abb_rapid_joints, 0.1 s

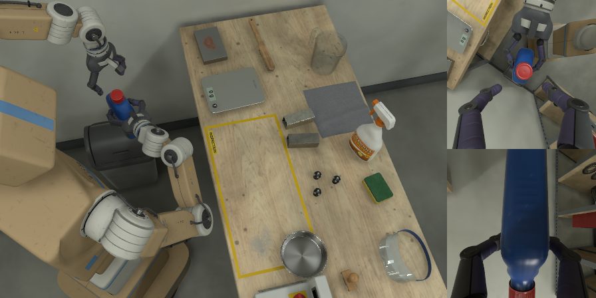R joints 28 15 -38 118 -56 -32 -35, 360 64 220, 32 86 -39, -94 34 0, 50, tips 0 -31 145, 0 36 146. L joints 157 -12 -147 96 -7 57 -156, 362 71 354, 0 0 -100, -100 8 0, 70, tips 0 44 146, 0 -43 147. Torso joints 647. Camera -62 -567 1374, 37 22 -90, 54 -84 2
T_ROB_R: MoveAbsJ [27.7,14.8,-37.8,117.5,-55.8,-32.4,-35.2], vmax, fine, tool0;
T_ROB_R: g_MoveTo 49.9;
T_ROB_R: Set_thumb [0.0,-30.9,145.4];
T_ROB_R: Set_index [0.0,35.6,146.2];
T_ROB_L: MoveAbsJ [156.7,-11.7,-147.5,96.4,-6.7,57.4,-156.3], vmax, fine, tool0;
T_ROB_L: g_MoveTo 70.1;
T_ROB_L: Set_thumb [0.0,44.1,146.3];
T_ROB_L: Set_index [0.0,-42.6,146.8];
Set_torso [647.3];

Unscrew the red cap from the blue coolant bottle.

T_ROB_R: MoveAbsJ [27.9,14.9,-37.8,117.8,-56.0,-32.4,-34.6], vmax, fine, tool0;
T_ROB_R: g_MoveTo 35.5;
T_ROB_R: Set_thumb [0.0,6.1,129.6];
T_ROB_R: Set_index [0.0,-15.9,122.0];
T_ROB_L: MoveAbsJ [156.7,-11.7,-147.4,96.4,-6.7,57.4,-156.2], vmax, fine, tool0;
T_ROB_L: g_MoveTo 70.0;
T_ROB_L: Set_index [0.0,-43.0,146.9];
